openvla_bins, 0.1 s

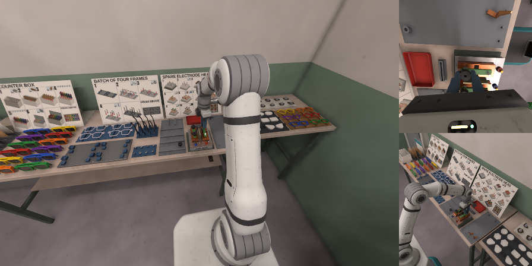R 25 -52 797, 0 72 70, 29 67 -69, 25. Base. Camera 616, 0 -71 -70

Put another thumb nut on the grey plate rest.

128 128 128 128 98 100 43 128 128 128
